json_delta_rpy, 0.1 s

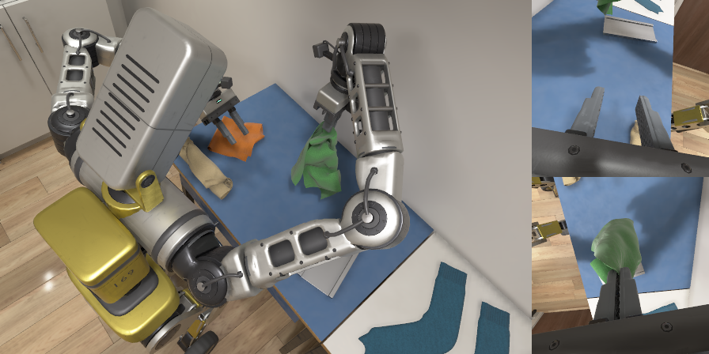R 420 -170 1201, 0 0 -100, 100 -1 0, 2. L 392 59 967, 0 -85 -53, -100 0 0, 39. Base. Camera -84 -361 1789, 45 28 -85, 67 -73 11

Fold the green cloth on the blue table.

{"right": {"position": {"x": 0.1, "y": 1.0, "z": 0.9}, "rotation": {"roll": 0.0, "pitch": 0.0, "yaw": -2.2}, "grip": 0.04}, "left": {"position": {"x": 0.0, "y": -1.4, "z": 2.4}, "rotation": {"roll": -0.5, "pitch": 0.0, "yaw": 0.5}}}
